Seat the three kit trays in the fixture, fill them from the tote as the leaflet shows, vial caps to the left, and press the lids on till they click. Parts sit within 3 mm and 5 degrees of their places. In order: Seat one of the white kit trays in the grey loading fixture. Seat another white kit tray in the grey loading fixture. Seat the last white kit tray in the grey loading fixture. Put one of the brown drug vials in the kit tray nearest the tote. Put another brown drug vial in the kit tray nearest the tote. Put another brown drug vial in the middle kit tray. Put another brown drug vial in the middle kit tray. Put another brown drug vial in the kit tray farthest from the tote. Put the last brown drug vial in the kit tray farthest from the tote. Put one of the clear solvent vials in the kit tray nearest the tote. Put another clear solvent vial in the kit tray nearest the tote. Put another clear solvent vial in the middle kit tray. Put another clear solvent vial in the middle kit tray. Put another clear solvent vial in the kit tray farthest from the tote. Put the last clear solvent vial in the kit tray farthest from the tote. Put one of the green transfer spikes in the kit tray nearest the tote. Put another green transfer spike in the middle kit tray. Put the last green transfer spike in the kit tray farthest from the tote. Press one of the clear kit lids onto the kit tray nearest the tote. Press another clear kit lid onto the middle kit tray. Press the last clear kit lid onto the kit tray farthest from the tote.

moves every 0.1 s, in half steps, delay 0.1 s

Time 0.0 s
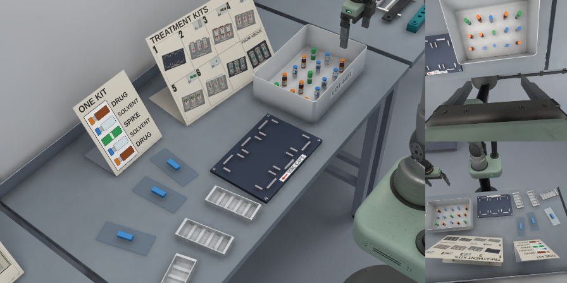C546 R586766604500600500564500577110e613681521

hold
R489506487
R472514467500500500468
R450522445
R431530424500498500500
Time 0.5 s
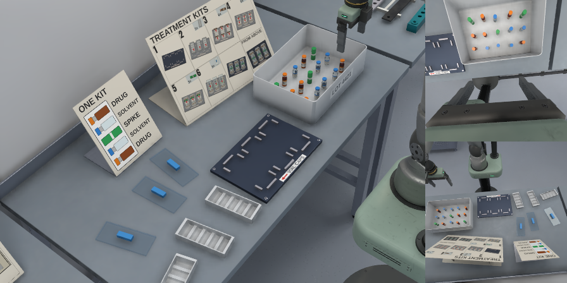C546 R582768599500600500564500577086e613681520

R421536414
R418538410500496500500
R417538408500494500500
R415538407499494502500
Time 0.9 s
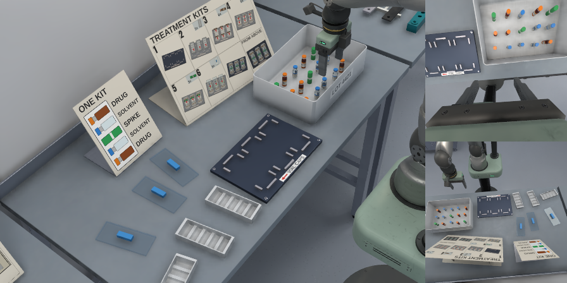C546 R565776580500600500562499578078e613680513

R417538408499494502500
R416538409
R416536409500496500500
R419538408498494499500
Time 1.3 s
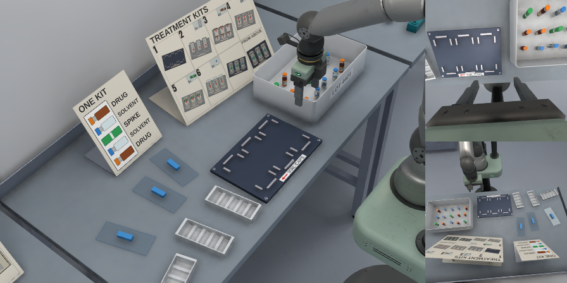C546 R546784560500600501559499580078e610680512

R417538408497494501500
R416538409499494502500
R416538409499494502500
R416538409499494502500
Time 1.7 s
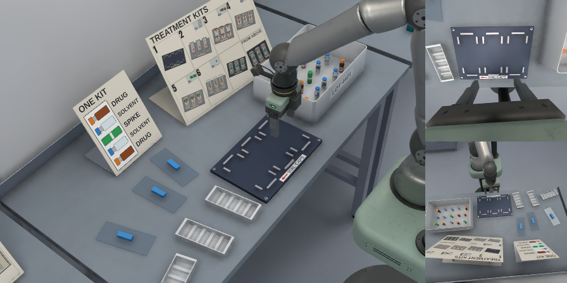C546 R528793539501600500556500583078e600682515

R416540409500494500500
R419540408500494500500
R420544411
R423548415499496502500
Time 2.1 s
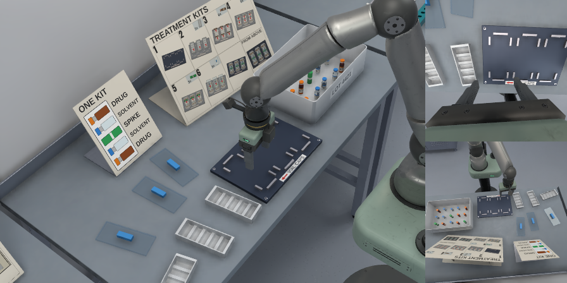C546 R510802519501600500552499585078e584687517

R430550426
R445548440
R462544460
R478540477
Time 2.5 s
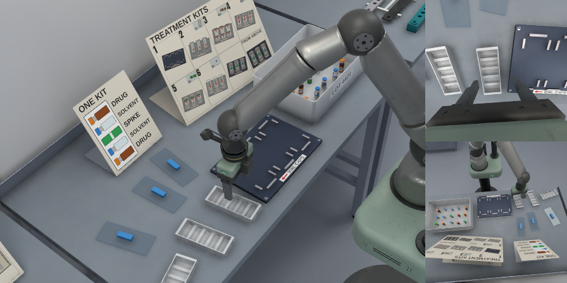C546 R496812504501600500551500586078e567696515

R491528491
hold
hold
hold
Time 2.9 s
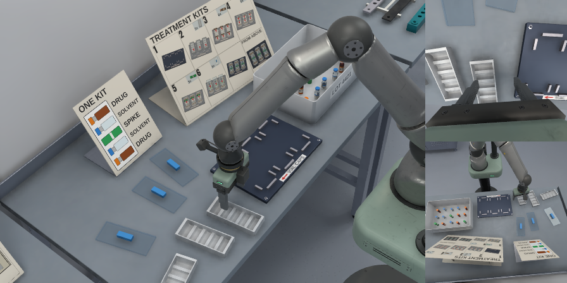C546 R494817502500600500551500586078e562700514

R500500500
R500500496
R501500480
R505500464
R505500455
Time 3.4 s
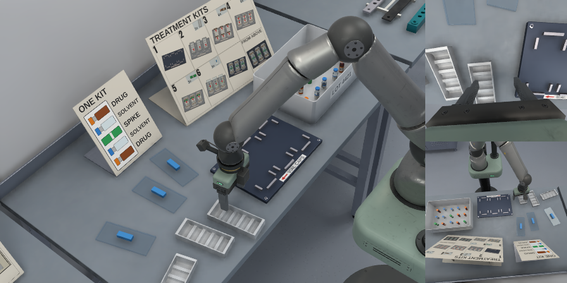C546 R495817500500600500551500586078e562699513

R505498455
R505500464
R504500475
R502500488
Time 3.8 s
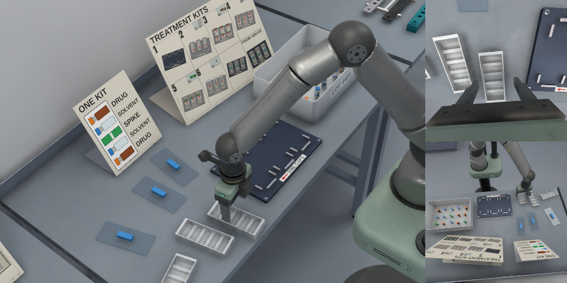C546 R496817491500600500551500586078e562699509

hold
hold
R500502500
R498516499
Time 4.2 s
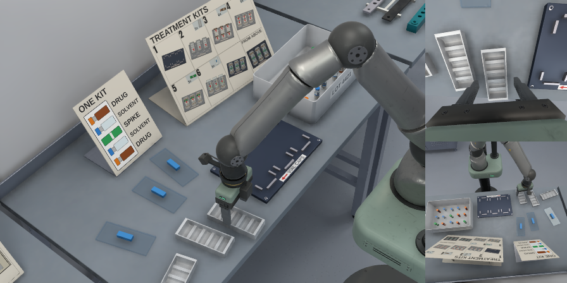C546 R496817489500600500551500586078e562699508

R501530498
R501538498
R500536500
R499526502
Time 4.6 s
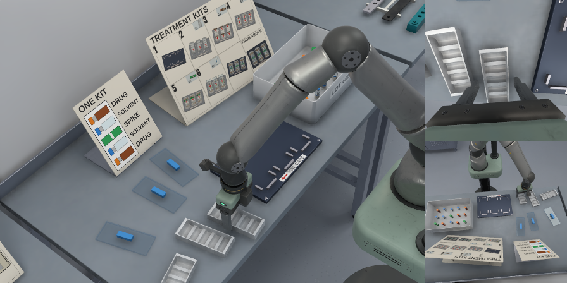C546 R496824489500600500551500586078e559701508

R500516500
hold
R500502500
R500500500502500501472
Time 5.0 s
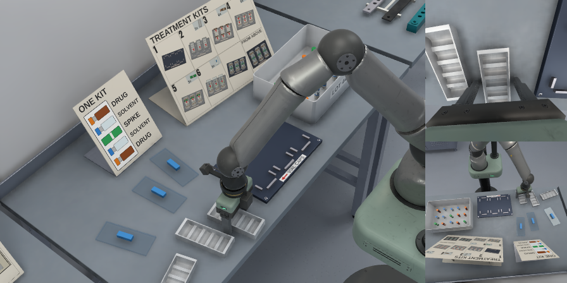C546 R496827489500600500551500586078e556703507

hold
hold
hold
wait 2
R503476511500500500504
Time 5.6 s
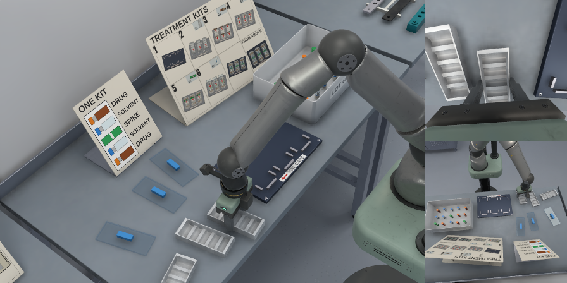C546 R496827489500600500551500586057e557703507

R511454526
R530448559
R548458590498502499500e559462546
R557470608498506499500e562466550
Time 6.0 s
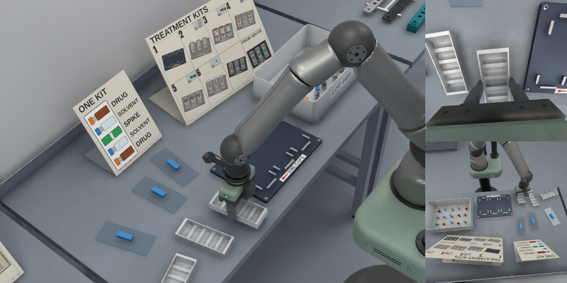C546 R499819496500600501551500586057e563698510

R560480614500508500500
R560486614501508498500
R559488616501508498500
R558492618501508498500
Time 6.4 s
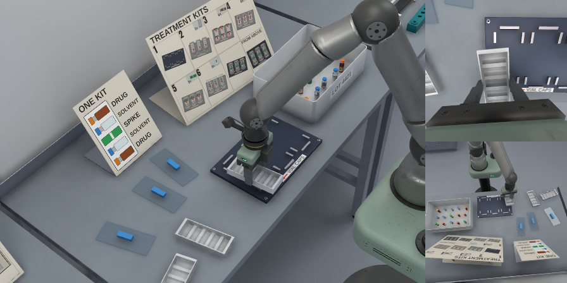C546 R512814520500600500555500583057e576691520

R559494616500508500500
R560500614502508501500
R556504610503506499500
R548514595501504498500
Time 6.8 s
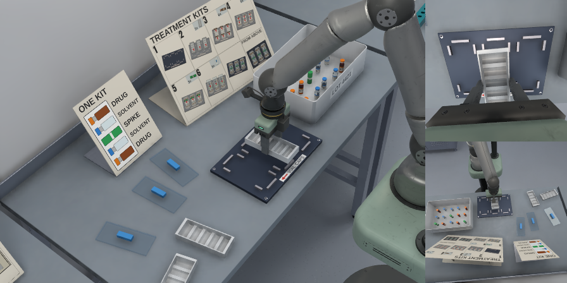C546 R525812546499600500560500580057e585689527

R539524577500504500500
R524530549
R510530523
R503520506
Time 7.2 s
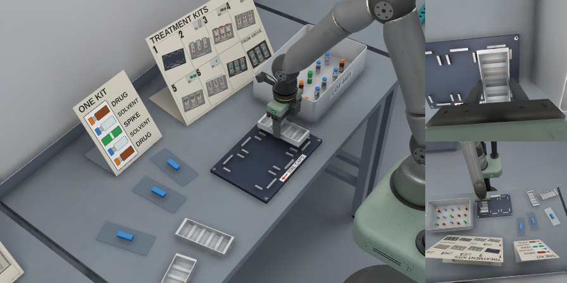C546 R533817563499600500562500578057e587691534

hold
hold
R500500500
R500502500
R500506500
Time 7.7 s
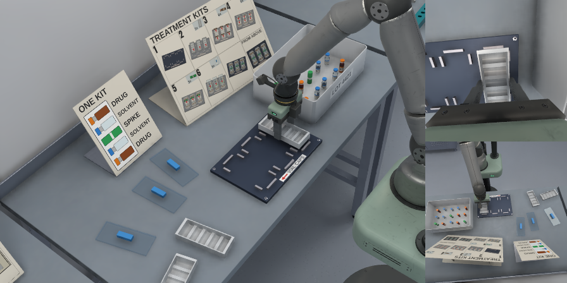C546 R534820564500600501562500578057e585692535

R501510498
R503514499
R502514501
R500512500
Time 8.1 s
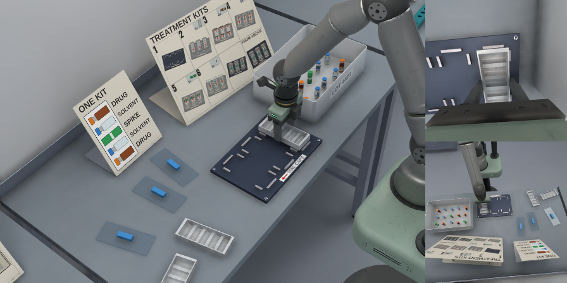C546 R534822564500600501562500578057e584693536

R500508500500500500513
R500504500
hold
hold
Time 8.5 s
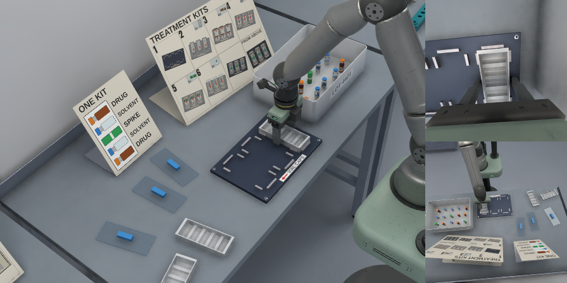C546 R534824564500600500562500578070e583693537

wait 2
R497472496
R492444489500500500508
R476434463500498500500
R455438434
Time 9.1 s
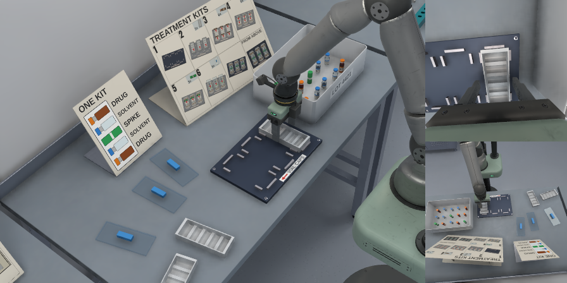C546 R533817563500600501562500578078e586691534

R440452412500494500500
R433472400500492500500
R429488393498492499500
R427496392498492499500
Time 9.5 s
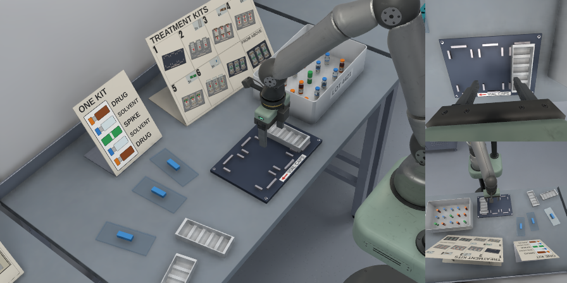C546 R521807545500600501559500581078e586688525

R429500393500492500500
R428504391500492500500e449520480
R429504393500492500500
R428504395499492502500
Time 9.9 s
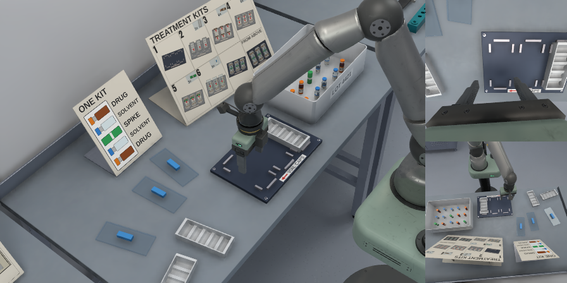C546 R506807521500600501554499584078e576691519

R427504392499492502500
R427506392500492500500
R431512394500492500500
R435518399499494502500
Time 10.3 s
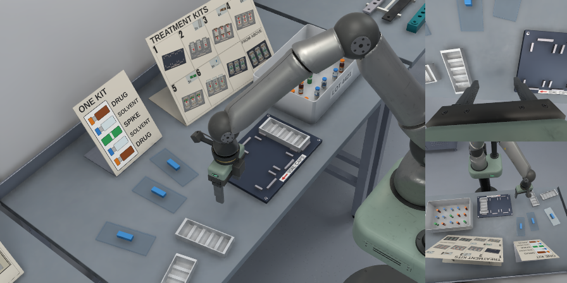C546 R490808497500600501549499587078e563699512

R443524414
R454528433499498502500
R470530458
R484530478
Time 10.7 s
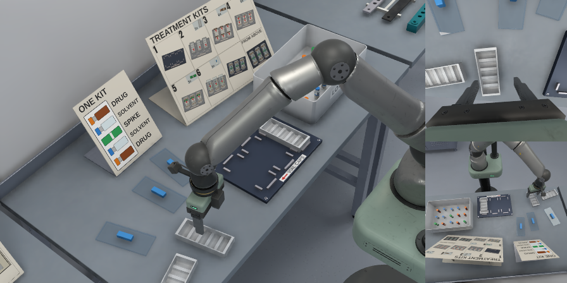C546 R477813478500600500546500589078e551708504

R495520493
hold
hold
hold
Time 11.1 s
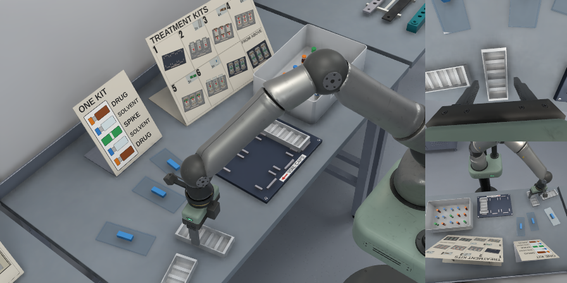C546 R475817475500600500546500589078e548712502

R500516500
R499530502
R499538502
R500536500
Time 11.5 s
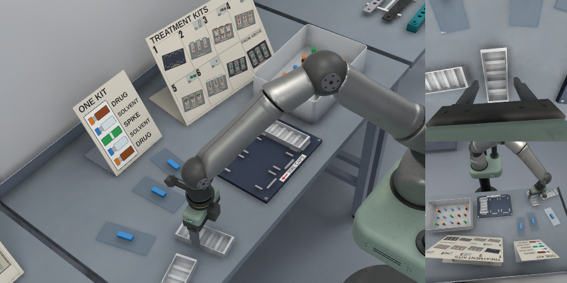C546 R475820475500600500546500589078e547713502

R500526500
R500516500
R500508500
hold
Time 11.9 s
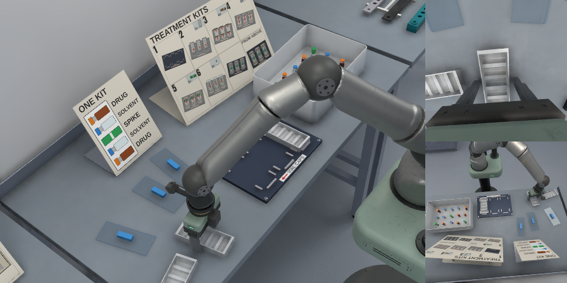C546 R475826475500600500546500589078e545716501

hold
R500498500500500500472
R500500500
hold
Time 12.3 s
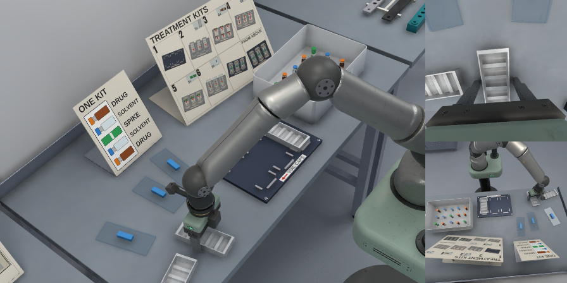C546 R475827475500600500546500589060e545716501

hold
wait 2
R506476510500500500504
R515452523
R536448557500502500500
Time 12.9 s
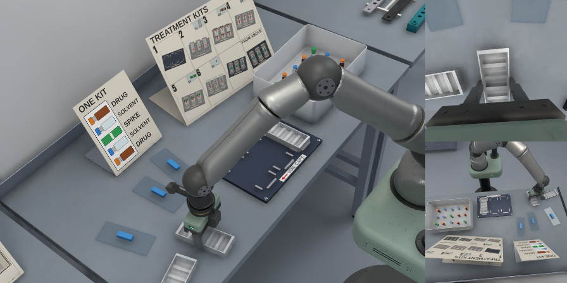C546 R476825476500600500546500589057e546714502

R554458587501506498500e555446551
R566468604498508499500
R570478608498510499500
R572486609501510498500
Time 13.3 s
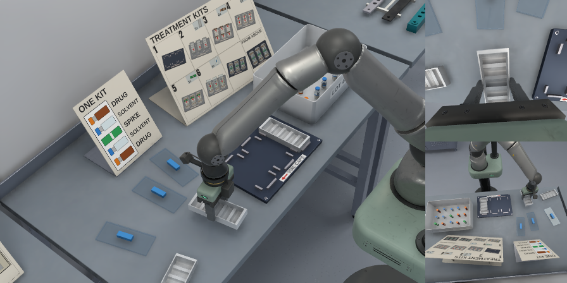C546 R486815493499600500549500587057e557703512

R571490611501510498500
R571492611500512500500
R571494611500512500500
R569498610501510498500
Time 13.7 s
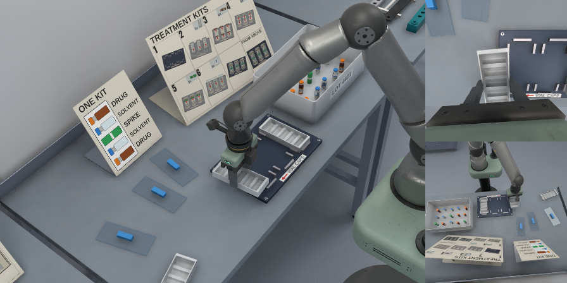C546 R502813517499600500556501583057e571695520

R565504606501508498500
R557514590500506500500
R546522571500504500500
R529530544
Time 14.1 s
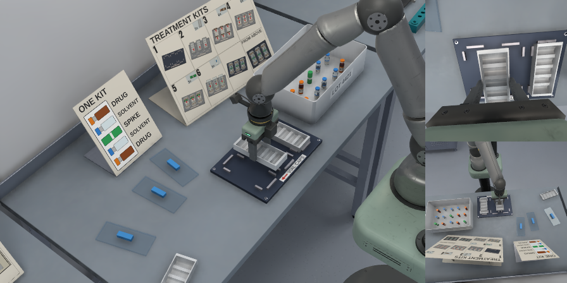C546 R516814540499600500561501579057e580691527

R513532523
R505522507
hold
R500500500
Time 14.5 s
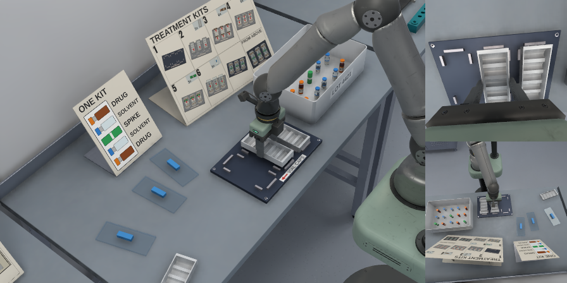C546 R520820546500600500562500579057e578693531

hold
hold
R500504500
R500510500
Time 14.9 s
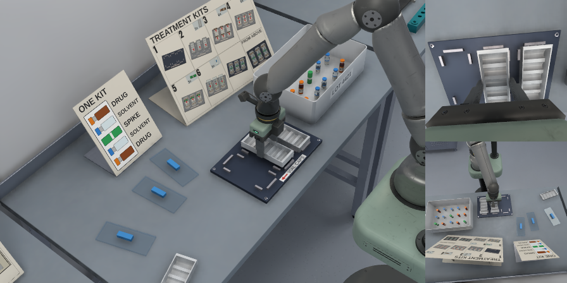C546 R520820546500600500562500579057e578693531

R500514500
R500514500
R500512500
R500508500500500500513
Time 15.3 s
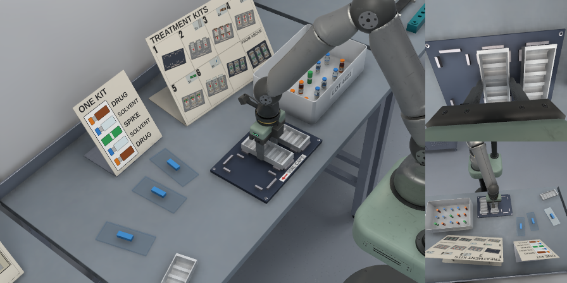C546 R520823547500600500562500579057e577694532

hold
R500502500
hold
hold
hold
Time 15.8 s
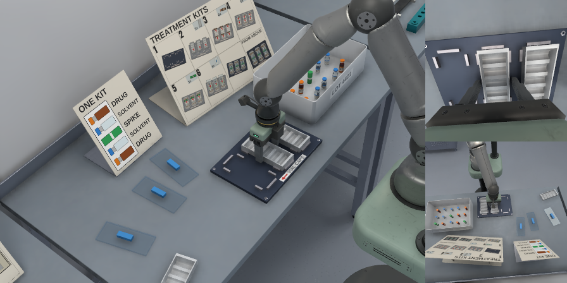C546 R520824547500600500562500579070e576695532

R497472496
R493444487500502500508
R477432461502508501500
R458436433500516500500
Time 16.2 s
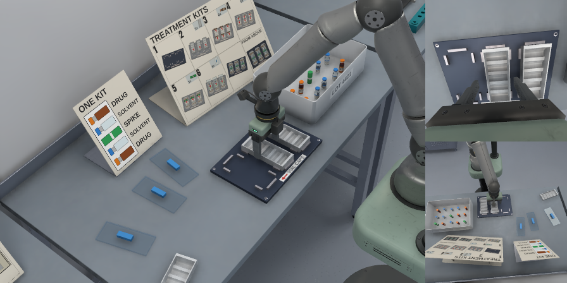C546 R519816544499600500563500578078e579692530

R443454410500528500500
R436472397500538500500
R433488391498544499500
R432496388498546499500
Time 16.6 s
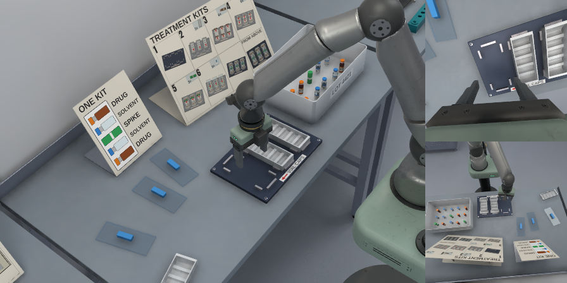C546 R506806524499600500579500561078e578690519

R432502388500546500500e449524460
R434504389500546500500e448528457
R433502391499548502500e449530451
R432502388499548502500
